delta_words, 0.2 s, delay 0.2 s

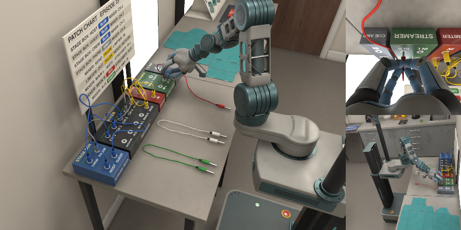R -13 802 1135, -67 69 27, -71 -50 -49, 8, tips 0 -11 158, 14 0 157, 0 16 158, -18 0 158. Base. Camera 1758, 1 68 73, 100 -2 0

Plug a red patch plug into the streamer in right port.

R right 0 close 8t500506498i491500498m500495497r505500498 B500500500
